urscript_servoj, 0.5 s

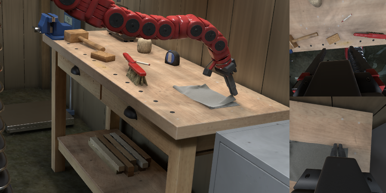R joints 13 22 0 7 8 -21 -17, 817 -286 41, 50 2 -87, 4 -100 0, 5. L joints 72 37 -30 5 21 -40 -3, 609 379 302, 0 0 -100, 0 -100 0, 80. Torso joints 774. Camera -335 -1637 595, 47 82 -32, 88 -47 7
servoj([0.2186, 0.3842, 0.0004, 0.1173, 0.1465, -0.3714, -0.2923]) # right
rq_move(239) # right
servoj([1.2485, 0.6473, -0.5214, 0.0874, 0.3689, -0.6941, -0.0488]) # left
rq_move(0) # left
set_torso([0.774])

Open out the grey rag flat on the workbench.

servoj([0.2081, 0.3635, 0.0087, 0.1740, 0.1352, -0.4303, -0.2553]) # right
rq_move(255) # right
servoj([1.2501, 0.6471, -0.5221, 0.0879, 0.3688, -0.6944, -0.0484]) # left
